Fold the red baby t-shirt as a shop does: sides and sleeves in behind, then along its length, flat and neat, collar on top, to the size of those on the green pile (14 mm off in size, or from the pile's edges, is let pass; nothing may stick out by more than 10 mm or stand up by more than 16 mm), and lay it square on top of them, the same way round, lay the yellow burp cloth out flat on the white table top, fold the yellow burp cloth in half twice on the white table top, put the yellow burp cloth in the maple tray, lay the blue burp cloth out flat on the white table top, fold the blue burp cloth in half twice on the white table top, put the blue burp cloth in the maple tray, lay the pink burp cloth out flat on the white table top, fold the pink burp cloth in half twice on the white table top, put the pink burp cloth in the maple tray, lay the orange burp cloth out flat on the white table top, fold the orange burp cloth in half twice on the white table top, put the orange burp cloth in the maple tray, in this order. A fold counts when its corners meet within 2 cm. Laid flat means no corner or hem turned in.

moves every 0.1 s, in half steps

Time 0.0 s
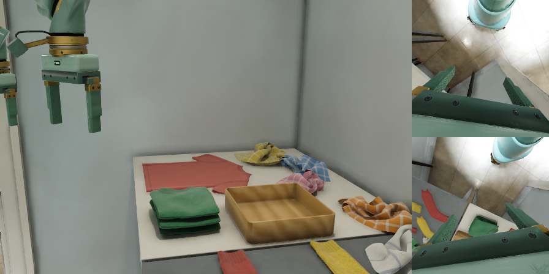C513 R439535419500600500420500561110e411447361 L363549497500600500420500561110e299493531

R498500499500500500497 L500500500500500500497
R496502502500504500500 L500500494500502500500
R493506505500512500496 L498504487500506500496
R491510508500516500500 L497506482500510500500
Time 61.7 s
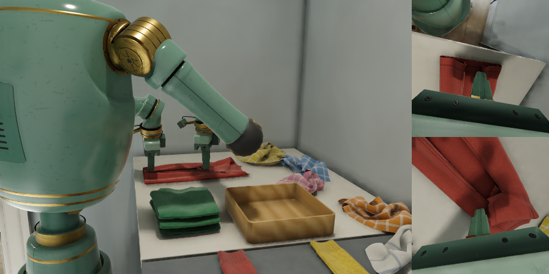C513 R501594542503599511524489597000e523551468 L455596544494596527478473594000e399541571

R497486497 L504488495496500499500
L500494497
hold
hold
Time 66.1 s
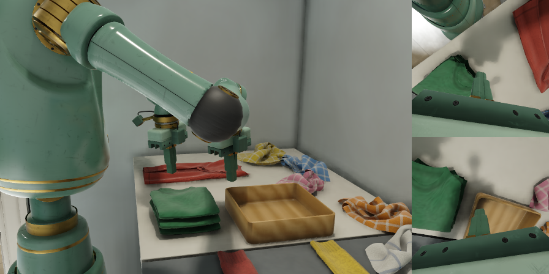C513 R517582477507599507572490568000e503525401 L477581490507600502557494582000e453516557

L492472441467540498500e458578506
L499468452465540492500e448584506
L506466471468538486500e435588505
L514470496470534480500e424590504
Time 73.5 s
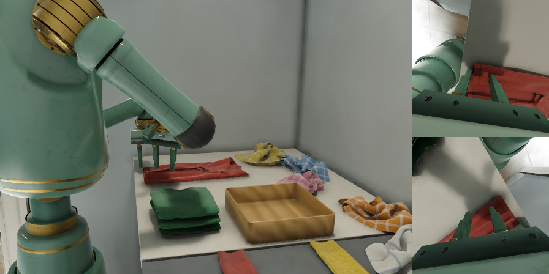C513 R468590521496599514403493521040e493540445 L452598554502600493597500523040e382564549

R481512513505478497500
R483512511505480497500 L500500500
R483512511505480497500
R483512511505480497500
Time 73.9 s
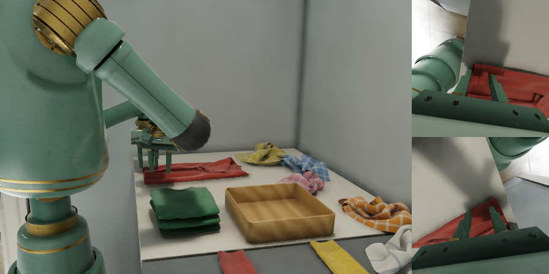C513 R464593524496598517400495505040e491542447 L452598554502600493597500523040e382564549

R484512510504482495500
R484512510503482497500
R484512510504482498500
R487510510504484498500
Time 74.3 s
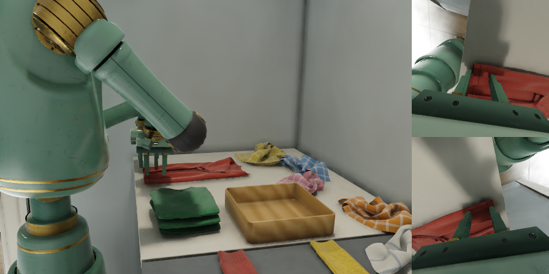C513 R461595527496598519401497490040e489543448 L452598554502600493597500523040e382564549

R488510508503486497500
R488510508503486497500 L499500502
R489510507504488498500
R490508505504490498500 L500498500
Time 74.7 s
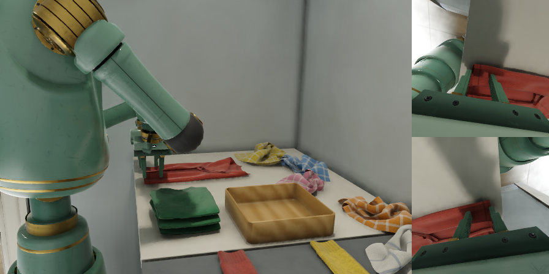C513 R459598528495598520402499480040e487544450 L452598554502600493597500523040e382564549

R496502502501494498500
R499500502
hold
hold
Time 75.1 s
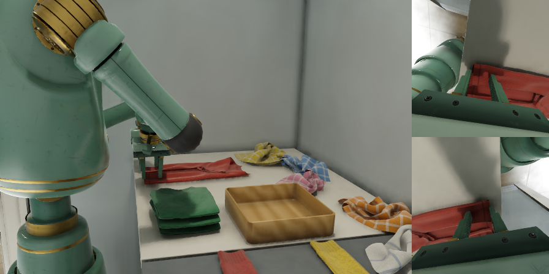C513 R458599529495598521403500477040e487544450 L452598554502600493597500523040e382564549

L500502500
R500512500 L504514501
R502522501 L507524504
R500518503 L506518502
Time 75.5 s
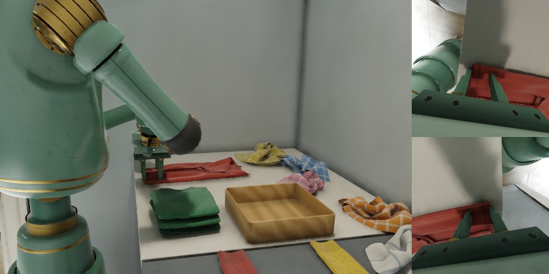C513 R458601529495598521403500477040e486545450 L453601554502600493597500523040e382564550

R500510503 L501508498
R500506500 L498506499
hold
hold
hold
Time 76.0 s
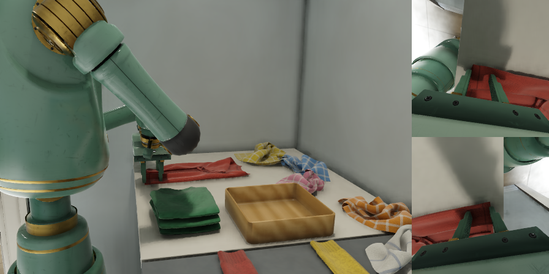C513 R458602529495598521403500477040e486545450 L453602554502600493597499523040e382564550

hold
R500504500
hold
R500504500500500500495 L500504500499500502495
R503504500
R504504501500500500496 L503504500500500500490
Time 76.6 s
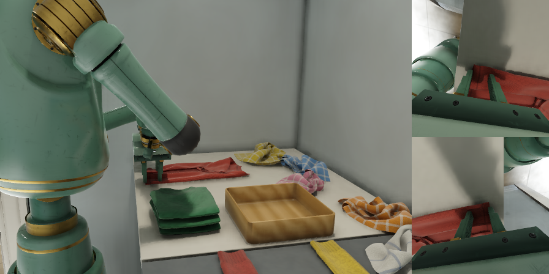C513 R458602529495598521403500477035e486545450 L453602554502600493597500523035e382564550

R506504500 L504504501
R507504501500500500495 L504504501499500502497
L504504501
R507504501501500498495 L504504501500500500495
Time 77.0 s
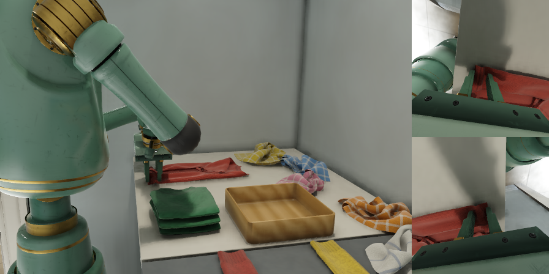C513 R459602530494598521403500477027e486545450 L454602554502600493597500523027e383564550

R507506501 L504504501
R507506501498500499496 L504504501500500500495
R508504499 L506504502
R510504501500500500495 L506504502499500502495
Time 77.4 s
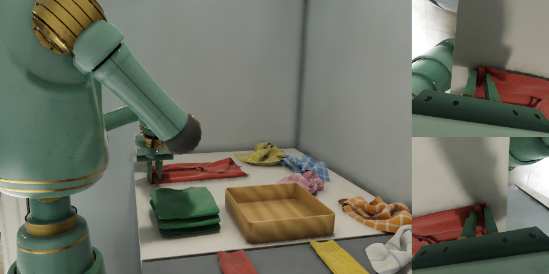C513 R460602530495598521403500476018e486545450 L455602555502600493597499523017e384563550

L504504501
R507506501500500500496 L504504501500498500496
R507506501 L504504501
R507504501498502499497 L504504501500500500497
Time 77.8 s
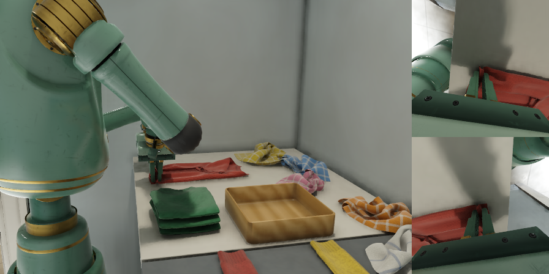C513 R461602530494598521403500476007e487545450 L456602555502600493597499524007e385563551

R509504502 L506504502
R507506501 L504504501
hold
L502504501
R503504500
hold
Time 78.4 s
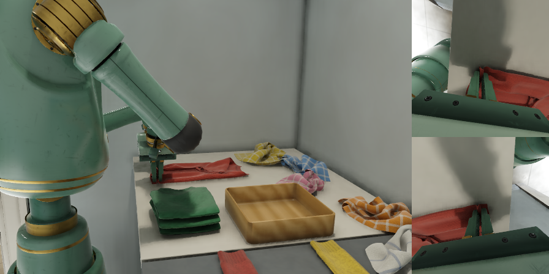C513 R462602530495598521403500477007e487544450 L457602555502600493597499524007e386563551

hold
R503506500
hold
hold
R503504500
hold
hold
R503506500 L500504500
hold
hold
hold
R503504500
hold
hold
hold
R501506498
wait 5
R503504500
hold
hold
R501506498
hold
hold
L500506500
hold
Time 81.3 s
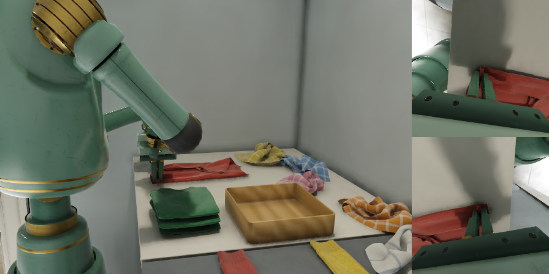C513 R462602531495598521403500477007e487544450 L457602555502600493597499524007e386563551

L500504500
hold
hold
hold
R503504500
hold
hold
R501506498
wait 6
R501504498
hold
R503506500 L500502500
L500504500
hold
hold
hold
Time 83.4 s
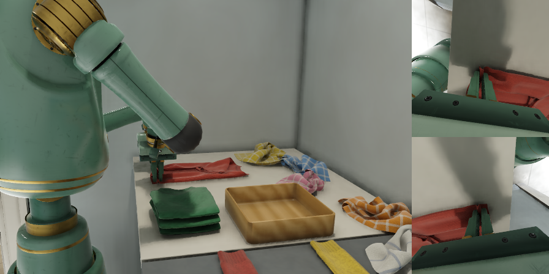C513 R462602531495598521403500477007e487544450 L457602555502600493597499524007e386563551

R506498500501500496500 L502498501500500497500
R507492501502500491500 L504490501501500493500
R509488502503500490500 L506486502502500491500
R509484502503500490500 L506482502502500491500
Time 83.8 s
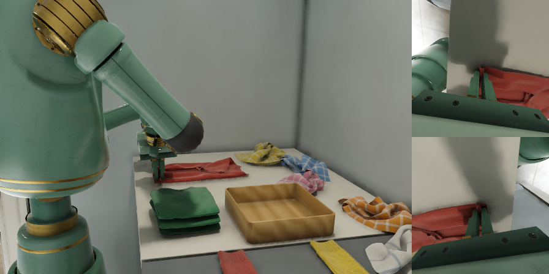C513 R463600531500597523403505477007e487544450 L458600555507600494597495524007e385563551

R510482503502500488500 L507482501503500490500
R513482503502500488500 L510482501502500488500
R513480503503500487500 L510480503502500488500
R516480503503500487500 L513480503503500487500
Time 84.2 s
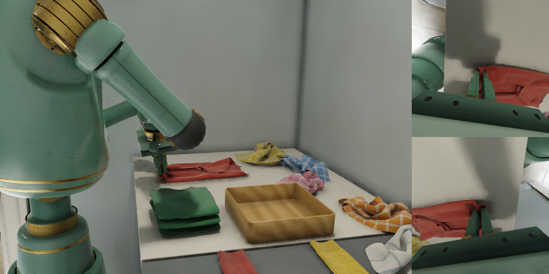C513 R467596532510596525404515477007e489543451 L460596556516599496596485523007e383563552

R515480504503500487500 L514480502503500487500
R516480503503498487500 L514480502503500487500
R517478504502500488500 L517478504502500488500
R522478505502500491500 L520478504502500491500
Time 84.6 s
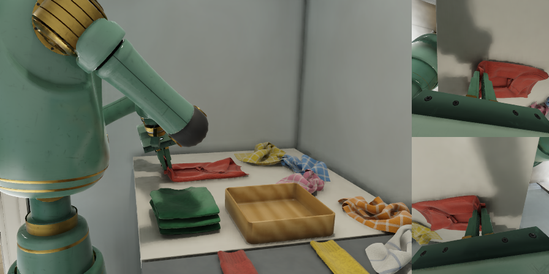C513 R470591533518595527406524477007e490541452 L464591557525597498594476523007e383563553

R526478506502500491500 L525476505502500491500
R529478506502500491500 L529476506502500491500
R528478508502500491500 L530476507502500491500e524500499
R532480509502500491500 L530478507501500493500
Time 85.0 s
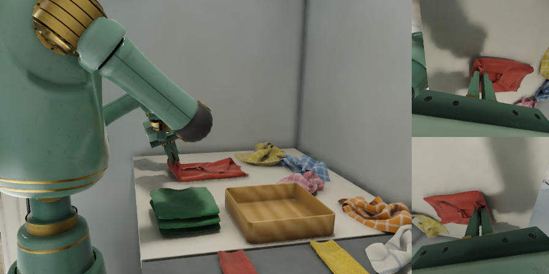C513 R477586534524593528408531477007e492538452 L471586558531595499593470522007e387563554

R533484510502500491500 L532482509501500493500
R531488510501500493500 L532488511501500493500
R531488510 L533490510501500496500
R533490510502500501500 L535492511502500501500
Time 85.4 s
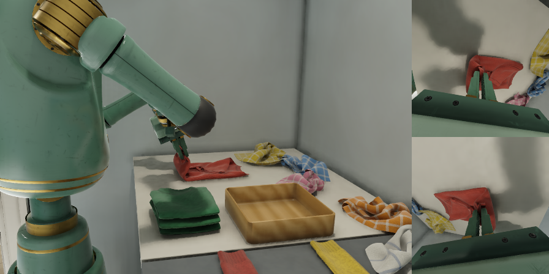C513 R483584536527592529409534477007e494536453 L477584560534594499592467522007e393562555

R538494508500500503500 L537494513500500503500
R539494509499500504500 L538494511499500502500
R538494511 L535494511499500502500
R536498510500500503500 L535494511499500504500e541490501
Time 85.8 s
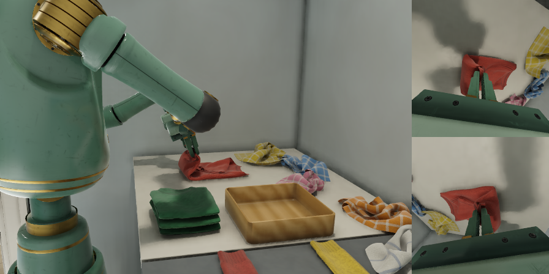C513 R493583539525593528408531477007e497533453 L486582563531595499593470522007e402560557

R536498510500500506500 L535496508500500506500e544488498
R536500510498500509500 L536500507499500507500
R535502508498500509500 L535504508498500509500
R533506507498500509500 L533506507498500509500
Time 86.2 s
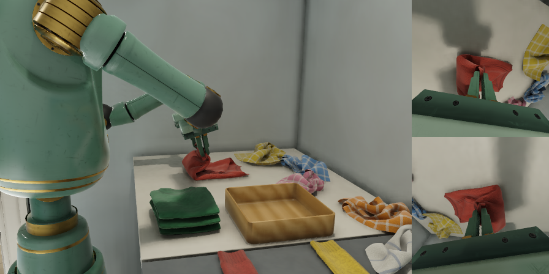C513 R501583541519594527406525477007e498531454 L494583565525597498595477523007e413556557

R535508508498500512500 L533508507498500509500
R532510509498500512500 L532512509497500510500
R529512509497500510500 L530512507497500510500
R528512508498500509500 L528512508498500509500
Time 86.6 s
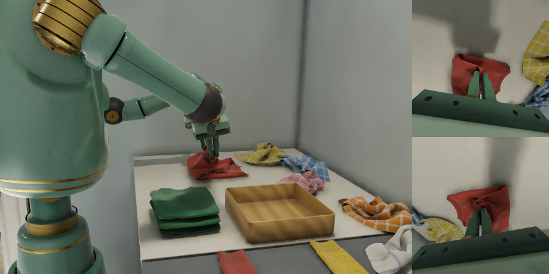C513 R508586543510596525404516476007e498529457 L502586567516599495596485523007e422551559

R525512505498500509500 L523512507498498509500
R521512502498500509500 L523512504499498507500
R520512504499500507500 L522512505499500507500
R519512506499500507500 L520512507499500507500
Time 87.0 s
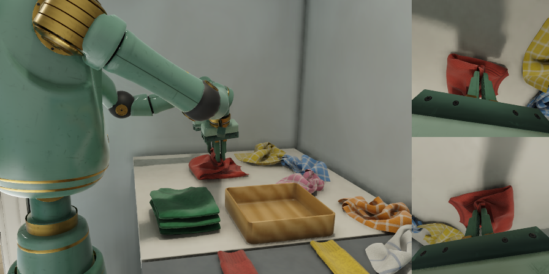C513 R512589544504597524403510476007e497528460 L506589568511599494597491523007e430546559

R517512504498500506500 L516512506500500506500
R516514503499502504500 L515512504499500504500
R513512503499502504500 L513514503498500506500
R512512502499500504500 L512514502499500504500
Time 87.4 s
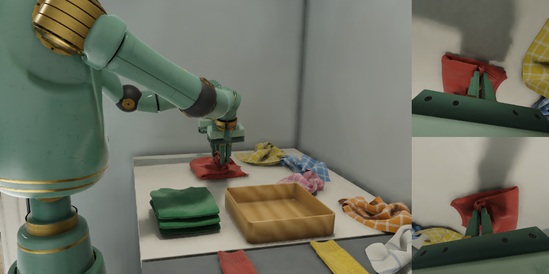C513 R516592545500598522403506477007e495527464 L510592569506600493597496523007e436540559

R510512503500500506500 L512512502499500504500
R509512502499500504500 L510510501499500504500
R509510502499500504500 L508510499500500503500
R507510501 L507510501500500503500
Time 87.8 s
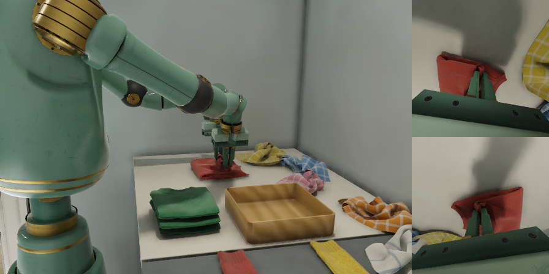C513 R519595545496598522403501476007e492525469 L512595569502600492597500523007e440536559

hold
hold
R500500500
R500500500499500502500
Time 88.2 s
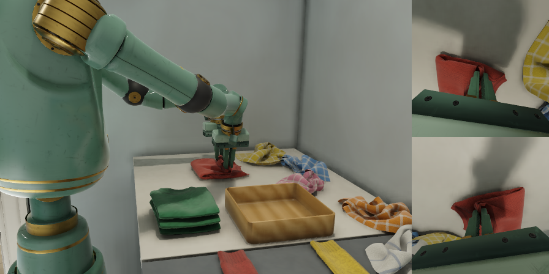C513 R519596545496598522403501476007e492525469 L513596569502600492597500523007e441535559

hold
hold
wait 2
R498498499
L498498499
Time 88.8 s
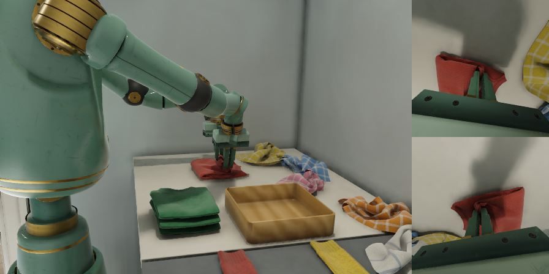C513 R519595545495598521403500476007e492525470 L513596569502600492597500523007e441535559

hold
hold
hold
R498500499 L502500501
R498502499
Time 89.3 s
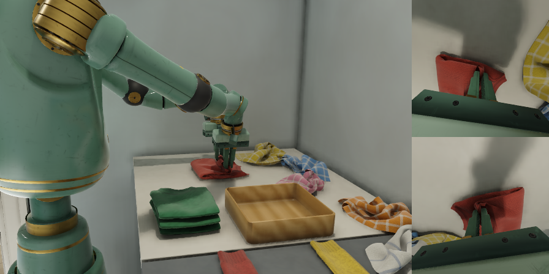C513 R519595545495598521403500476007e492525470 L513596570502600492597500523007e441535559

L503500503
R497502500 L505500504
R499502502 L505498504
L505498504
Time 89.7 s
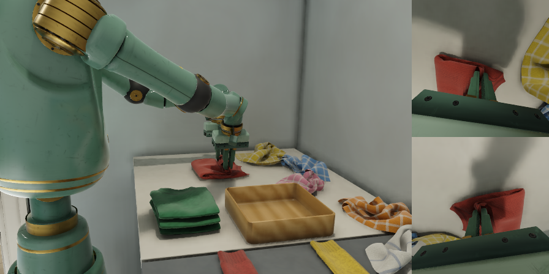C513 R519596545495598521403500476007e491525470 L514596570502600492597500523007e443533559

R502500501 L506500502
R503500500500500500508 L509498502500500500508
R504498501 L507496504
R507496501500500500513 L506498502500500500515
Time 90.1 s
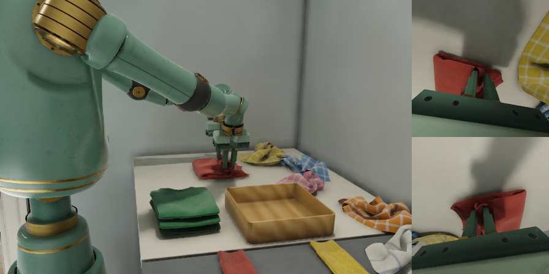C513 R520596546495598521403500476015e491524471 L515596571501600492597500523015e445530559

R506496502 L504498501501500498500
R506496502501500498500 L503494500
R504492501501500496500 L502494501501500496500
R503488500501500493500 L503490500501500493500
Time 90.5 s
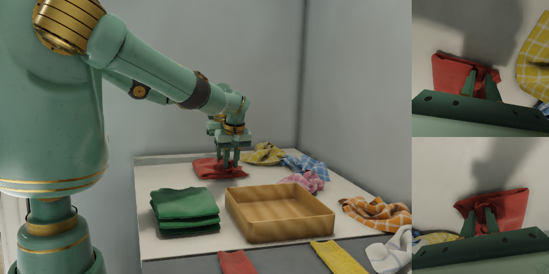C513 R521596546496598522403501476022e491523472 L516595571502600493597499523022e445530559

R503486500502500491500 L500486500502500494500
R503484500501500493500 L500484500502500494500
R501482498502500494500 L501482498501500493500
R498482499502500494500 L498484499502500494500
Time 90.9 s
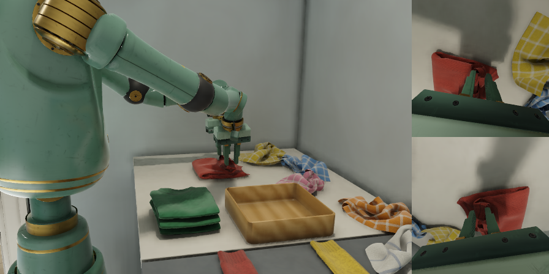C513 R522592546502597523403507476022e494524468 L517592571508599494597493523022e441534560

R498484499501500496500 L500484500501500496500
R499484502501500496500 L497486500500500497500
hold
hold
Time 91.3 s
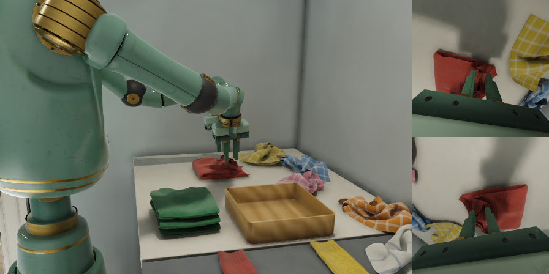C513 R521589546505597524403511477022e495524466 L516589571511599495597491523022e439536560

L501498498
hold
R498498499
hold
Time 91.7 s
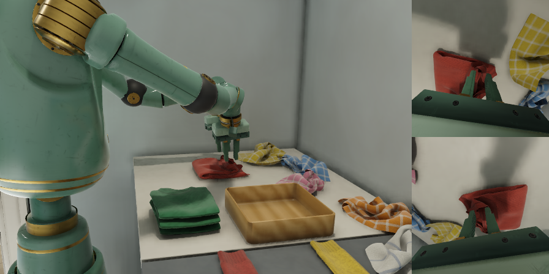C513 R521589546505597524403511477022e495524466 L517589571511599494597491523022e440536560

hold
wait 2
R491500498500500503495 L490500497500500500496
R483500496500500506489 L482500493499500502489
R475498495499500507500 L474498491498498506500
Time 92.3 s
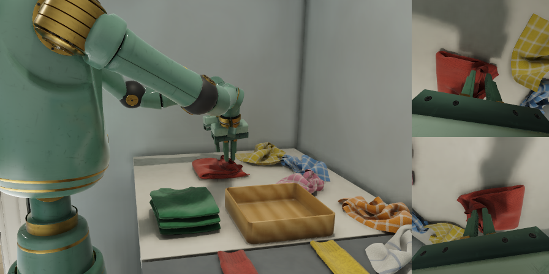C513 R520589546503597524403509477011e495525465 L515589571510599494597491523022e438537560

R470498495499500507496 L469496490496500507485
R470500495499500507500 L469498490496500507500
R471500494499500510495 L471498488496500507495
R474500494501500508500 L472498490498500506500
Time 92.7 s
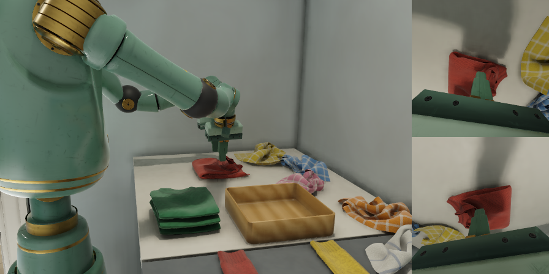C513 R513589545497597523403503477000e495527463 L508588568505600492597497524000e435541559

R478500495500500506500 L478498492498500506500
R487500497499500504500 L487500497
hold
hold
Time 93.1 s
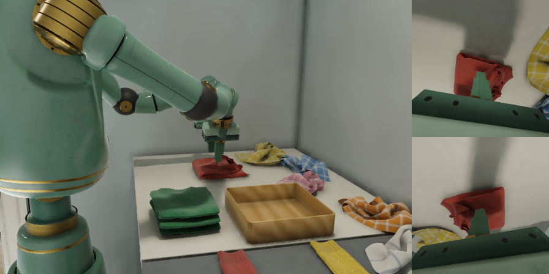C513 R510589544494597523403500477000e495528462 L505588567503600491597500524000e433543559

hold
R497500500 L500500497
R499510502e499516502 L500510497e500512503
R499524502e493542502 L498526499e498526512
